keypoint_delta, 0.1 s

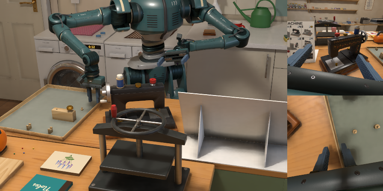R -260 828 1772, 0 100 0, -94 -1 34, 30. L 110 659 1799, -37 6 -93, -90 21 38, 110. Base. Camera 888, -1 42 91, 100 3 0

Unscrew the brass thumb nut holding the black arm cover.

R501519500501501499501501499 L500500500500500500500500500 B500500500
